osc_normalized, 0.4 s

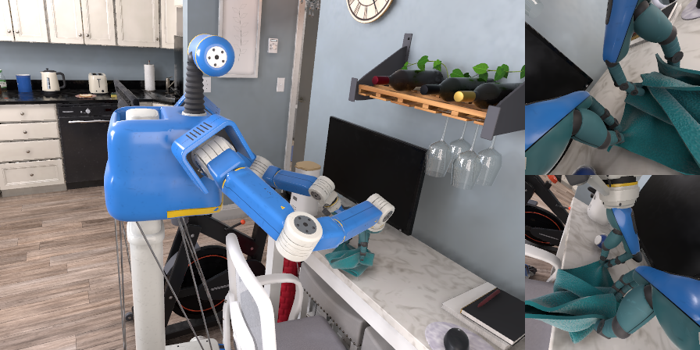R 579 -281 979, -5 -7 -100, 51 85 -9, 48, tips 15 15 124, 21 79 125, 4 78 125. L 585 -166 963, 3 -1 -100, -98 19 -3, 0, tips 15 -37 125, 21 -50 125, 5 -51 126. Base. Camera -120 -1244 1654, 30 89 -35, 95 -30 6

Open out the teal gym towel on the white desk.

[-0.003, -0.021, 0.020, 0.009, -0.010, 0.000, -0.01, 0.000, 0.000, 0.000, 0.000, 0.000, 0.000, 0.000, 0.000, 0.000, -0.002, -0.005, 0.052, 0.000, 0.000, 0.000, 1.00, 0.000, 0.000, 0.000, 0.000, 0.000, 0.000, 0.000, 0.000, 0.000, 0.000, 0.000, 0.000]
